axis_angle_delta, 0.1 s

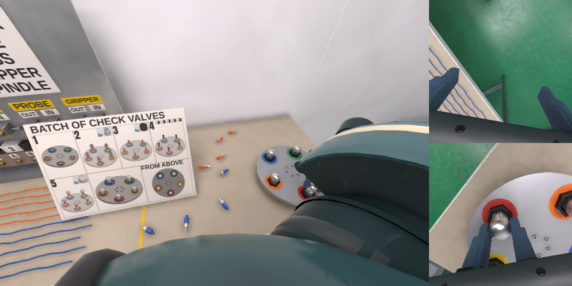R 143 -443 89, 0 0 -100, 84 54 0, 27. L 237 424 265, 0 0 -100, -42 91 0, 110. Base. Head -34 45. Camera 97 -46 532, 59 -40 -70, -56 -83 0

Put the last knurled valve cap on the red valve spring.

right position: 0.0 0.0 -0.2; gripper: 2.1
left position: 0.0 0.0 0.0
base: 0.0 0.0 0.0
